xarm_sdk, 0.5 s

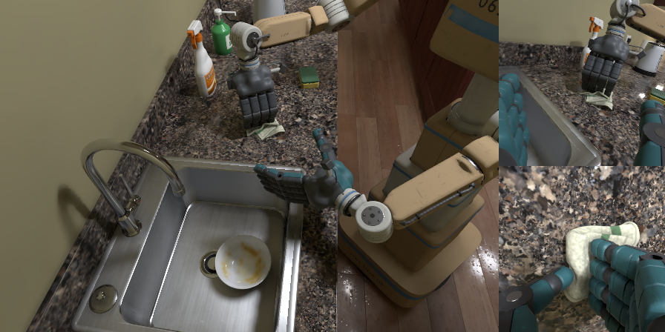R 519 -444 907, 5 16 -99, 31 94 17, 21, tips 0 -26 180, 43 21 184, 14 21 184, -14 21 184, -43 21 184. L 593 -168 990, 0 -99 -11, -97 -2 23, 156, tips 0 97 180, 43 -93 183, 14 -93 183, -14 -93 183, -43 -93 183. Camera 974 258 1650, -32 -56 -77, -81 58 -8
right.set_servo_cartesian([518.6, -443.6, 906.5, 170.5, -0.1, 161.8])
right.set_gripper_position(115)
right.move_thumb(0.0, -25.6, 180.1)
right.move_index(42.7, 21.4, 183.7)
right.move_middle(14.2, 21.4, 183.7)
right.move_ring(-14.2, 21.4, 183.7)
right.move_little(-42.7, 21.4, 183.7)
left.set_servo_cartesian([593.0, -167.9, 989.9, 115.6, -75.5, -25.1])
left.set_gripper_position(850)
left.move_thumb(0.0, 96.6, 180.2)
left.move_index(42.7, -93.4, 183.4)
left.move_middle(14.2, -93.4, 183.4)
left.move_ring(-14.2, -93.4, 183.4)
left.move_little(-42.7, -93.4, 183.4)

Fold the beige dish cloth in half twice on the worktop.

right.set_servo_cartesian([519.6, -440.2, 907.9, 175.3, 0.1, 161.8])
right.set_gripper_position(48)
right.move_thumb(0.0, -17.8, 178.6)
right.move_index(42.7, 13.8, 182.7)
right.move_middle(14.2, 13.8, 182.7)
right.move_ring(-14.2, 13.8, 182.7)
right.move_little(-42.7, 13.8, 182.7)
left.set_servo_cartesian([593.2, -168.0, 989.8, 115.6, -75.5, -25.1])
